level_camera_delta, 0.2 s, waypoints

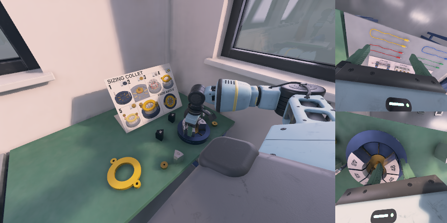R 123 486 468, 0 100 0, -45 0 -89, 49. L -630 235 -277, 0 100 0, -71 0 -71, 110. Base. Head -45 38. Camera 541, 0 62 79, 100 0 0

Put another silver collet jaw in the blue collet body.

R498471498500500500515 L500500500 B500500500
